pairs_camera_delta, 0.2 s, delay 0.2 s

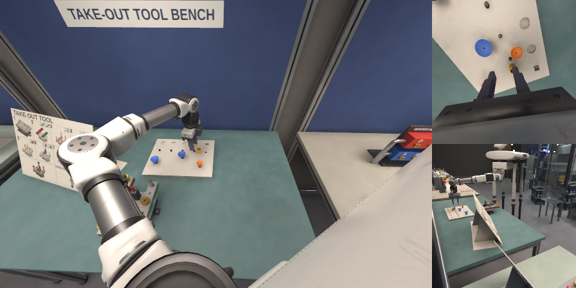R -107 5 775, 0 72 70, 24 -67 70, 36. Base. Camera 628, 0 -72 -70

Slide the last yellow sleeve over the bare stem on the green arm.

position x=+21 y=+1 z=+23 rotation rx=+0.3 ry=+0.0 rz=+0.0
